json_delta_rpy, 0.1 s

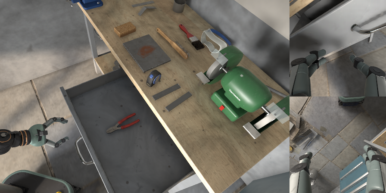R 656 -238 204, 0 0 -100, 0 100 0, 126, tips 0 -75 146, 12 74 147, -12 74 147. L 222 373 38, 57 59 -57, 41 -81 -41, 59, tips 0 39 145, 12 -38 146, -12 -38 146. Camera 581 130 870, -5 53 -84, 97 23 9

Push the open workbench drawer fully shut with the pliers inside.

{"left": {"position": {"x": 2.8, "y": 3.7, "z": 0.2}}}
